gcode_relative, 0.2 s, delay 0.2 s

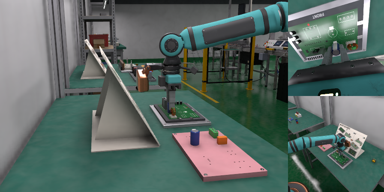R 746 -240 49, 0 0 -100, 11 99 0, 24. Camera 1104 712 321, -25 -94 -22, -96 26 -1

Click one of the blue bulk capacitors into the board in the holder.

G91 G1 X0.3 Y0.7 Z0.1 A0.0 B0.0 C0.0 S36.5
